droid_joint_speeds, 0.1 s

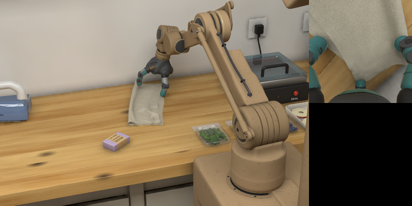R joints 86 60 116 14 85 -10, 138 -733 32, 24 -7 -97, 22 -97 13, 108, tips 0 -64 120, 56 32 120, -56 32 120. Torso joints 52. Camera 590 1119 885, -21 -87 -44, -97 25 -4

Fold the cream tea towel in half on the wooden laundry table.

[0.00, 0.01, 0.01, 0.00, 0.00, 0.00, 0.18, 0.000, 0.000, 0.000, 0.000, 0.000, 0.000, 0.000, 0.000, 0.000, 0.000]
